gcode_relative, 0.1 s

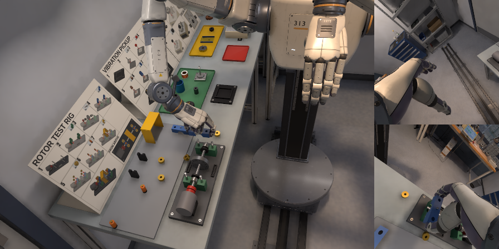R 396 -345 122, -1 0 -100, -2 100 0, 72, tips 15 4 125, 23 91 126, 6 91 125, -10 42 56, -22 41 51. L 508 -7 486, 0 0 -100, -100 0 0, 96, tips 15 12 123, 21 -106 124, 4 -106 125, -13 -107 122, -28 -104 102. Base. Camera 1068 -37 948, -61 -32 -73, -30 94 -16

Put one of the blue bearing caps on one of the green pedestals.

T1 G91 G1 X3.6 Y4.1 Z-2.7 A0.0 B0.0 C0.0 S57.0
